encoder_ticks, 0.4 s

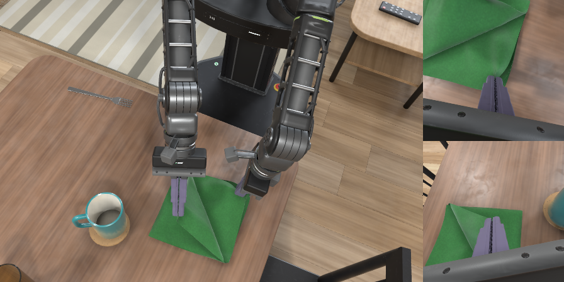R joints -24 71 -7 52 -19 30 10, 772 101 85, 52 22 -83, 39 -92 0, 2. L joints -14 58 -35 67 23 60 -101, 652 213 53, 2 -20 -98, -99 -12 0, 2. Torso joints 516. Camera 1056 246 904, -50 -15 -85, -39 92 7
1773,2851,1972,2645,1829,2392,2156,2,1884,2703,1649,2809,2311,2730,903,2,516

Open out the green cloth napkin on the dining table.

1772,2853,1972,2644,1814,2390,2123,0,1901,2695,1666,2815,2341,2698,912,0,516
